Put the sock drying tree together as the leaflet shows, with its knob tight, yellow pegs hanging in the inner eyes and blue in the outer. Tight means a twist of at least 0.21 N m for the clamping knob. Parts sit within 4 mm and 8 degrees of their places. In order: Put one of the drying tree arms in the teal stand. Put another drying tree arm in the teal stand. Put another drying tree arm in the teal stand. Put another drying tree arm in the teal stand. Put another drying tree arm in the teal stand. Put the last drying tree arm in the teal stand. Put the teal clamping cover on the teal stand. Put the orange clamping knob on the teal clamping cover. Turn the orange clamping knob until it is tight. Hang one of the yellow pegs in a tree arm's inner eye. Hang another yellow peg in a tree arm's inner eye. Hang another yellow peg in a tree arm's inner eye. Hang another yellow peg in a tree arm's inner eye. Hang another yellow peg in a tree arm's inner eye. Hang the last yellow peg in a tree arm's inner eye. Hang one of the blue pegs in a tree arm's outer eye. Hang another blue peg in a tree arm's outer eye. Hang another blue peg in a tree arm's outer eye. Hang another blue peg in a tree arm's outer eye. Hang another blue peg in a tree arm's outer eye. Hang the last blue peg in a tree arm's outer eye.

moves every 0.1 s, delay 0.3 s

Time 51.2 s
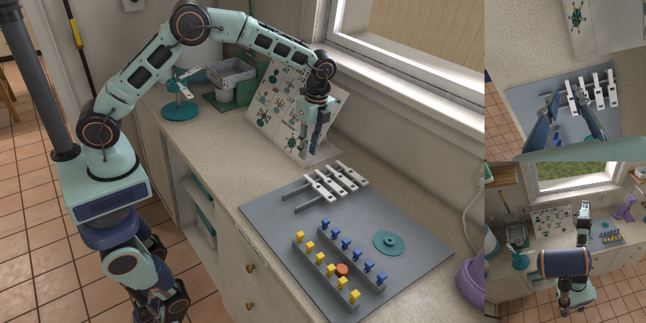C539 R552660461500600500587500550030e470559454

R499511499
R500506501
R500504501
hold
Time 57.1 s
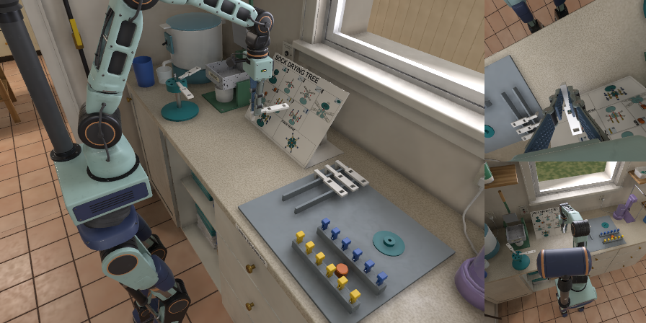C539 R510640499500600500461500592013e440538457

R485496513500483501500
R485495514500483500500
R484495514500483500500
R484496513501482500500
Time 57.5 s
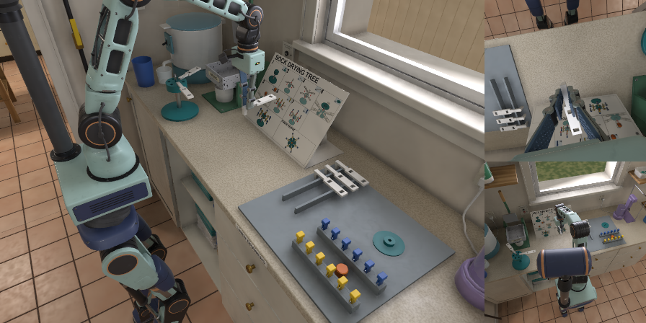C539 R503638505500600500438500579013e437537457

R485497513501483501500
R485496513500483501500
R485496514500483500500
R485496514500483500500
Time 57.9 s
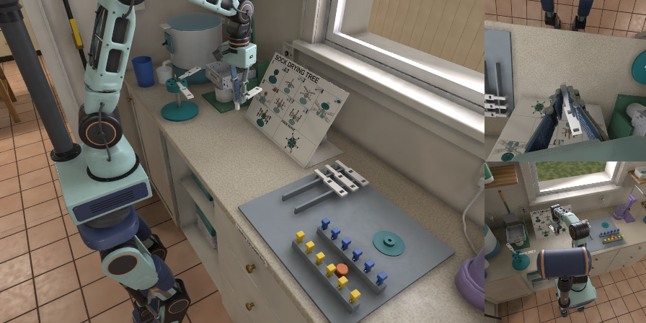C539 R496636511500600501419500559013e434536457

R485496514500483500500e500499499
R485497514500483500500
R485498514500483500500
R484497514501483500500
